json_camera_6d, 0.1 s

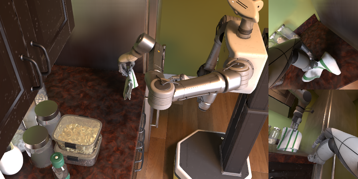R 200 -26 1688, -89 19 41, -32 -91 -27, 15, tips 15 29 134, 16 73 136, 7 47 80, -11 43 71. L -38 -96 1594, 7 73 68, 99 5 -16, 0, tips 17 -42 134, 26 -53 135, 7 -54 136, -11 -51 132. Camera 2099, 1 -73 -69
{"right": {"position": [0.200, -0.026, 1.688], "rotation": [-0.319, 0.375, -0.871, -0.321, -0.907, -0.273], "gripper": 0.015, "thumb": [0.015, 0.029, 0.134], "index": [0.016, 0.073, 0.136], "middle": [0.007, 0.047, 0.080], "ring": [-0.011, 0.043, 0.071]}, "left": {"position": [-0.038, -0.096, 1.594], "rotation": [0.150, -0.682, 0.716, 0.986, 0.052, -0.157], "gripper": 0.000, "thumb": [0.017, -0.042, 0.134], "index": [0.026, -0.053, 0.135], "middle": [0.007, -0.054, 0.136], "ring": [-0.011, -0.051, 0.132]}}

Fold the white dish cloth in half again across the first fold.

{"right": {"position": [0.200, -0.026, 1.688], "rotation": [-0.319, 0.375, -0.871, -0.320, -0.907, -0.273], "gripper": 0.015, "thumb": [0.015, 0.029, 0.134], "index": [0.016, 0.073, 0.136], "middle": [0.007, 0.046, 0.080], "ring": [-0.011, 0.043, 0.071]}, "left": {"position": [-0.014, -0.088, 1.597], "rotation": [0.150, -0.676, 0.721, 0.986, 0.046, -0.163], "gripper": 0.000, "thumb": [0.023, -0.085, 0.109], "index": [0.017, -0.027, 0.121], "middle": [0.005, -0.038, 0.127], "ring": [-0.011, -0.052, 0.131]}}
